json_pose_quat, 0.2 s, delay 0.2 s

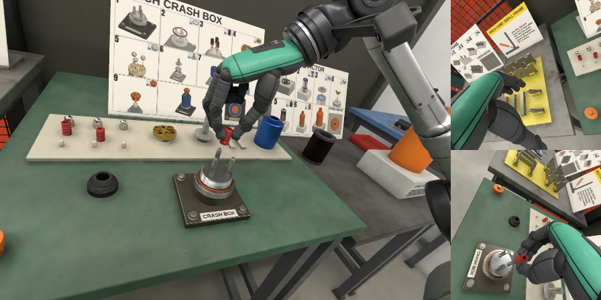R 446 -280 131, 1 0 -100, 57 82 0, 7, tips 16 37 124, 23 60 125, 6 58 125, -10 42 59, -22 40 54. L 469 83 285, 0 0 -100, -100 0 0, 96, tips 15 12 123, 21 -106 124, 4 -106 125, -13 -107 122, -28 -104 102. Base. Head -42 14. Camera 254 -63 269, 56 -65 -51, -61 -74 27
{"right": {"position": [0.446, -0.280, 0.131], "rotation": [0.004, 0.296, 0.955, 0.001], "gripper": 0.007, "thumb": [0.016, 0.037, 0.124], "index": [0.023, 0.060, 0.125], "middle": [0.006, 0.058, 0.125], "ring": [-0.010, 0.042, 0.059], "little": [-0.022, 0.040, 0.054]}, "left": {"position": [0.469, 0.083, 0.285], "rotation": [0.000, 0.707, -0.707, 0.000], "gripper": 0.096, "thumb": [0.015, 0.012, 0.123], "index": [0.021, -0.106, 0.124], "middle": [0.004, -0.106, 0.125], "ring": [-0.013, -0.107, 0.122], "little": [-0.028, -0.104, 0.102]}, "base": [0.000, 0.000, 0.000], "head": [-0.732, 0.243]}

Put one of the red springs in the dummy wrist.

{"right": {"position": [0.446, -0.279, 0.125], "rotation": [0.003, 0.296, 0.955, 0.001], "gripper": 0.000, "thumb": [0.016, 0.041, 0.123], "index": [0.023, 0.057, 0.125], "middle": [0.006, 0.056, 0.124], "ring": [-0.010, 0.041, 0.060], "little": [-0.021, 0.040, 0.055]}}
